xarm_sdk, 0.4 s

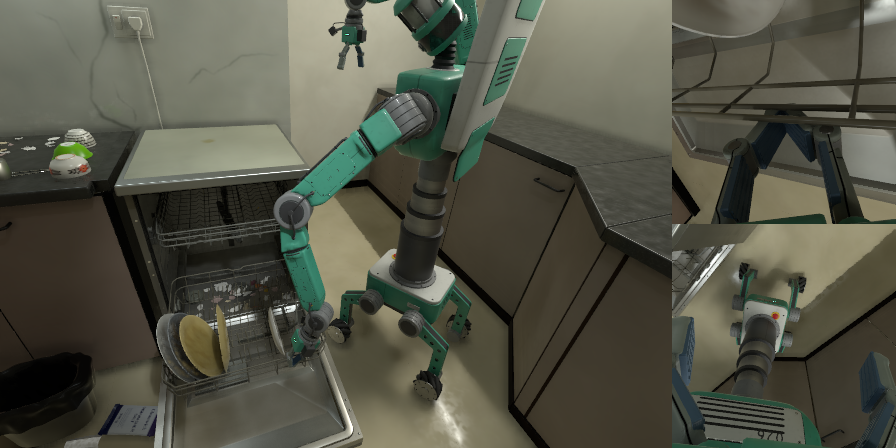R 400 -34 964, 0 0 -100, 0 -100 0, 116. L 139 597 150, 27 30 -91, -49 -77 -40, 0. Base. Camera -344 1086 1103, 49 -70 -52, -81 -59 5
right.set_servo_cartesian([399.8, -33.9, 964.1, 179.9, 0.1, 0.0])
right.set_gripper_position(850)
left.set_servo_cartesian([139.3, 596.7, 149.6, -156.4, -3.3, -34.1])
left.set_gripper_position(0)
base.move(0.0, 0.0, 0.0)

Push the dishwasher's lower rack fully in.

right.set_servo_cartesian([399.9, -34.0, 964.0, 180.0, 0.1, 0.0])
left.set_servo_cartesian([228.1, 536.4, 149.7, -156.9, -15.3, -34.4])
base.move(0.1, 0.1, 0.0)
